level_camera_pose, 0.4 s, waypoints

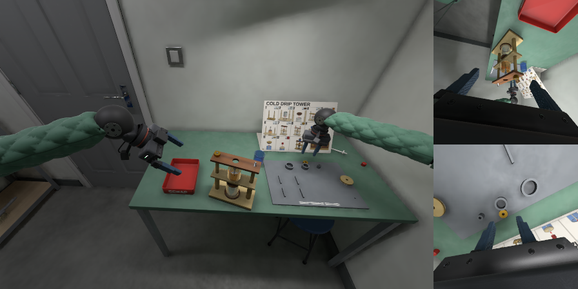R 486 591 648, 0 100 0, -94 0 33, 45. L -129 385 400, 64 75 17, -9 -15 99, 109. Base. Camera 689, 0 64 77, 100 0 0
R621648412500600500406500533045 L468596350564575517491485599109 B500500500

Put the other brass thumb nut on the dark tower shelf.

R624666413500600500406500533045
